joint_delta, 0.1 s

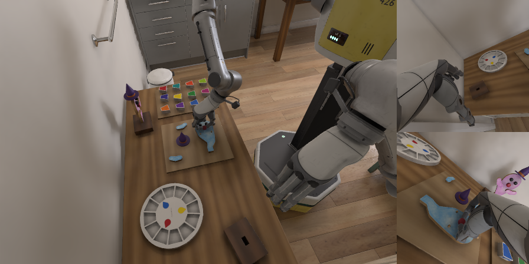R joints 88 46 -113 103 -137 60 -63, 604 -185 29, 0 1 -100, 96 -29 0, 5, tips 17 36 122, 19 67 123, 7 48 69, -11 46 62. L joints 42 31 -15 122 30 -115 40, 631 239 278, 0 0 -100, -100 0 0, 104, tips 9 10 133, 25 -112 135, 6 -113 135, -11 -113 131. Torso joints 748. Camera 886 307 689, -29 -57 -77, -85 52 -7

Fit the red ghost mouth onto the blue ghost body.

R498499500498498499501495t500504499i500495499m500500500r500500500
